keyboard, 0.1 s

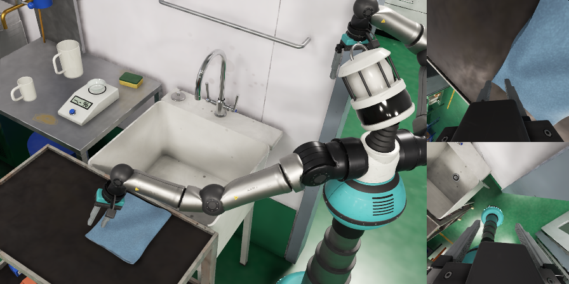R 464 785 1190, 0 100 0, 97 0 24, 80. L -315 1141 838, -42 90 -6, 89 43 15, 30. Camera 2072, 3 68 73, 100 -4 0

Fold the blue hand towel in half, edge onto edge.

L> d5 r6 w4 i1 q2
